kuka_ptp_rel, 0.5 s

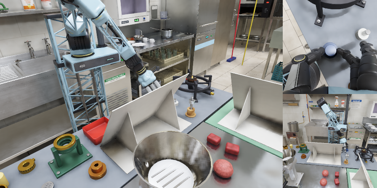R joints 23 50 48 135 39 -17 -10, 546 265 27, 24 44 -87, 92 -39 6, 36, tips 0 -28 175, 30 100 174, 0 31 179, -30 95 176. Torso joints 579. Camera 1333 -410 587, -72 50 -48, 59 80 -5

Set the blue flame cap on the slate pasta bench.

GRIP(58.7)
SET_thumb({thumb_x 0.0, thumb_y -14.0, thumb_z 1.0})
SET_index({index_x 0.0, index_y 19.9, index_z -13.2})
SET_middle({middle_x 0.0, middle_y 8.3, middle_z -0.3})
SET_ring({ring_x 0.0, ring_y 20.1, ring_z -11.8})
